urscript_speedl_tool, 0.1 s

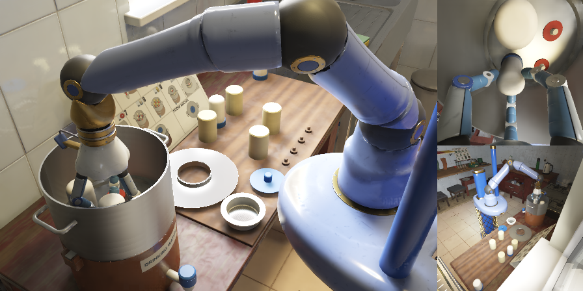R -200 560 536, 0 100 -7, 84 4 54, 44, tips 0 -30 146, 28 14 146, -23 16 146. Base. Camera 805, -1 62 79, 100 1 0

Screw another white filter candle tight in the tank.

speedl(in_tool([-0.002, -0.002, -0.005, 0.03, 0.02, -0.14]), a=5)
rq_move(202)
set_thumb([0.000, -0.053, 0.019])
set_index([0.071, 0.020, 0.030])
set_middle([-0.039, 0.045, 0.025])
set_base([0.000, 0.000, 0.00])
